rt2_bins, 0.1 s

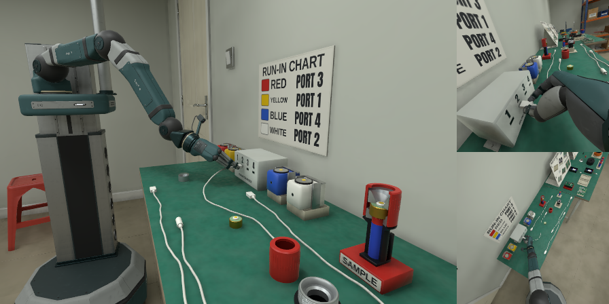R 548 601 856, -2 81 -59, 100 2 0, 1, tips 15 36 124, 16 60 125, 7 43 66. Base. Camera 1272 363 1060, -94 28 -21, 29 96 -1

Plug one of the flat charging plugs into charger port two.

0 128 131 128 126 131 128 255 128 128 128 128 128 128 128 128 128 128 128 128
